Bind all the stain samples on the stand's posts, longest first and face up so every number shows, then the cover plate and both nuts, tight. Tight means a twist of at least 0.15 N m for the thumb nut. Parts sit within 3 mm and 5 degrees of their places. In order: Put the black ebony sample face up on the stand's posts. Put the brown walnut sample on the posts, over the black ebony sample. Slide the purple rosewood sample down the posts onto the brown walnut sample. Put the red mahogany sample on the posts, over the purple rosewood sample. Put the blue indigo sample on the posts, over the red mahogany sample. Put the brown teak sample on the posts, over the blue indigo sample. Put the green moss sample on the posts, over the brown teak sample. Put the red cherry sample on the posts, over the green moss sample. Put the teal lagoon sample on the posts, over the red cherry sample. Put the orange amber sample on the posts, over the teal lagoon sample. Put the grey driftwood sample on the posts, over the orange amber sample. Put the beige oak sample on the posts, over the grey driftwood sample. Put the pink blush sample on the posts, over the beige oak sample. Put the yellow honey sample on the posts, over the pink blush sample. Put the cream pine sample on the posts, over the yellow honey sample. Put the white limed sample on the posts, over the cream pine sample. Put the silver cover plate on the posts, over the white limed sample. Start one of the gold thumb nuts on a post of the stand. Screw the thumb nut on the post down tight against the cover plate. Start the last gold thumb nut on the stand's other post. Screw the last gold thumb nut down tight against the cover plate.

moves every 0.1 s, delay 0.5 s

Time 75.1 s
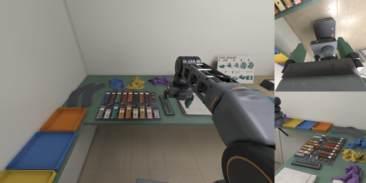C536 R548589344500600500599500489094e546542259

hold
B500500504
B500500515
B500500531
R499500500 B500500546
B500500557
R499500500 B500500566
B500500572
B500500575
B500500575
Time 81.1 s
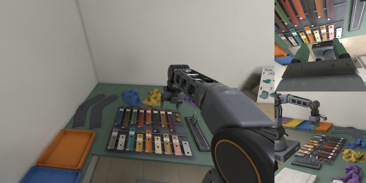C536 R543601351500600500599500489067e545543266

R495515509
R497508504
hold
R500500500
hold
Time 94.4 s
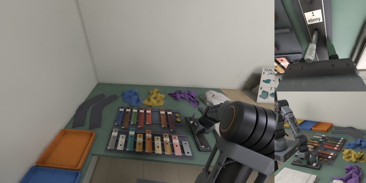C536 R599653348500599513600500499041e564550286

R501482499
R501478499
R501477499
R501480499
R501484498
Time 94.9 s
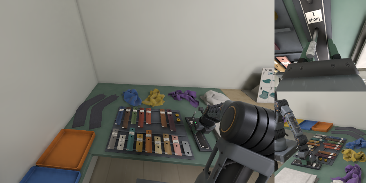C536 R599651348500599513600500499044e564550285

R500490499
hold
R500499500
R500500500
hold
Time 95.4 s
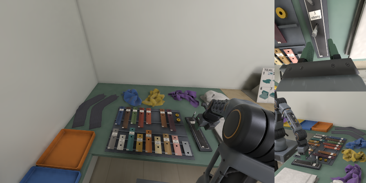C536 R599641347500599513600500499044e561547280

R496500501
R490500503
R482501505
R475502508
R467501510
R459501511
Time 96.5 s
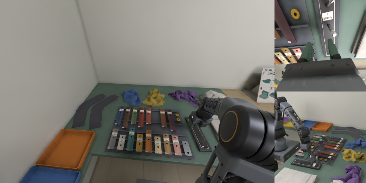C536 R588639350501599513600500499044e556546278

R446502514500501500500
R445503513500501501500
R444503511500501501500
R445503510
R445502513500501500500
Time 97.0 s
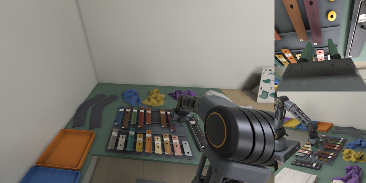C536 R561640357501599512600499497044e549546280

R445503515500502501500
R445503514
R446502513501501501500
R448501513
R449502513500501500500
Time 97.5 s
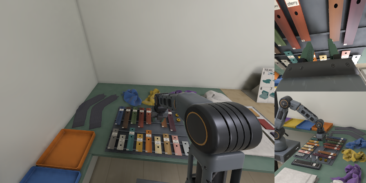C536 R532641363501599512600499495044e541548286

R451503513
R456506513
R465509511
R477513507
R488514504
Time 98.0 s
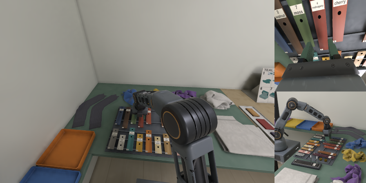C536 R503642370501599513600500492044e530554294

R496511502
R499506501
hold
hold
hold
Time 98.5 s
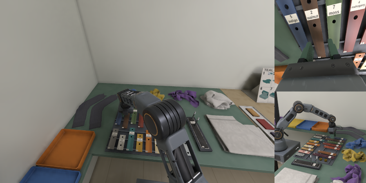C536 R483646376502599512600499492044e520563302

hold
R501503500
R501506501
R500508501500501500500
R500508501
R500508500
R500506500
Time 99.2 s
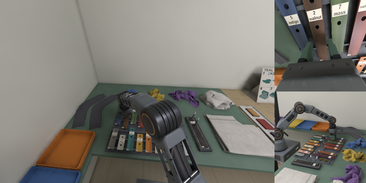C536 R481650377501599512600500492044e518564303

R500504500
R500502500
hold
hold
R500500500500500501494
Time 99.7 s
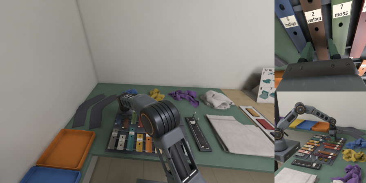C536 R482654377502599512600500491044e518566305

hold
R500500500500500500500
R500500500500500500494
R500500500500500500494
R501500500500500500494
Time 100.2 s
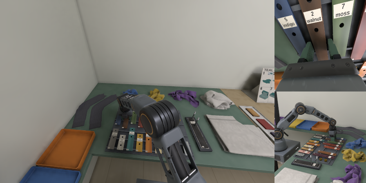C536 R482655377501599512600500491044e518566305

hold
R500500500500500500494
hold
hold
R500494500
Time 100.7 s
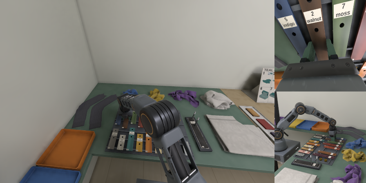C536 R482655377501599512600500491035e518566305

R500487500
R501479500
R504475499
R513473497
R524474494
R537480490500499500500
R547487488
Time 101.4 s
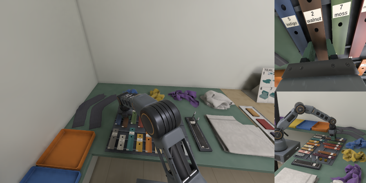C536 R482651377501599512600500491035e518565304

R550492487
R549493487499499499500
R548494488
R549494489500499500500
R551494488500499500500
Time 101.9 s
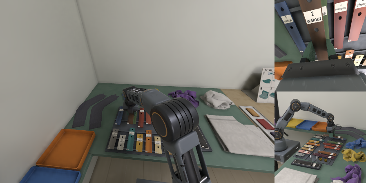C536 R494639374500599513600501492035e525557298

R552493486
R550493486500499499500
R549494486
R550494487499499500500
R551494487499499500500
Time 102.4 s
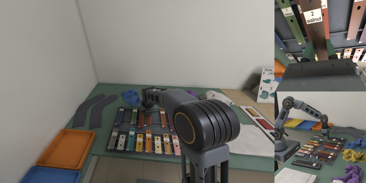C536 R523635367500599513600501494035e539548286

R550496489
R549498490500499499500
R551498489
R552497487500499499500
R551495488
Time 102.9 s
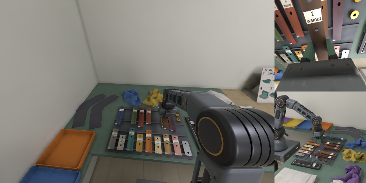C536 R547632360500599512600501495035e545545278

R549495489500499500500
R545497490
R540500491
R534502492
R529503494
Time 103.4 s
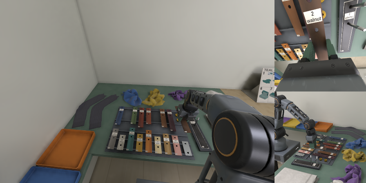C536 R573630353500599512600501497035e551544274

R519505496
R510507498
R503505499
R500503500
hold
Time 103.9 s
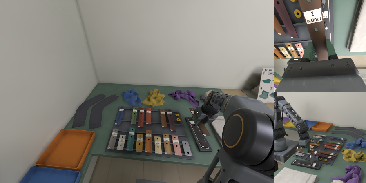C536 R595629348499599513600501498035e556545275

R500501501
hold
R500500500
hold
R500500499
